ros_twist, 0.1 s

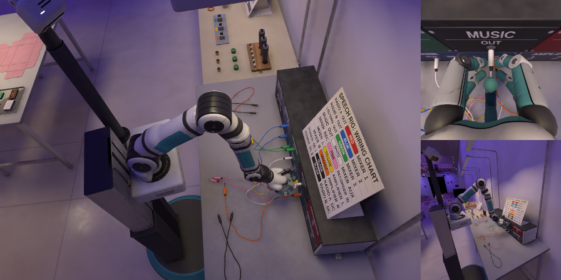R 603 -129 980, 66 -11 -74, -69 -48 -54, 27, tips 0 -25 147, 24 -8 147, 11 15 147, 12 -17 93, -17 -5 147. Base. Camera 286 -592 2225, 2 54 -84, 96 -23 -13

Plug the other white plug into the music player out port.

twist: {linear: {x: -0.004, y: -0.004, z: -0.010}, angular: {x: 0.00, y: 0.00, z: 0.00}}
gripper: {position: 0.027}
thumb: {thumb_x: 0.000, thumb_y: 0.000, thumb_z: 0.000}
index: {index_x: 0.000, index_y: 0.000, index_z: 0.000}
middle: {middle_x: 0.000, middle_y: 0.000, middle_z: 0.000}
ring: {ring_x: 0.000, ring_y: 0.000, ring_z: 0.000}
little: {little_x: 0.000, little_y: 0.000, little_z: 0.000}
cmd_vel: {linear: {x: 0.000, y: 0.000}, angular: {z: 0.00}}
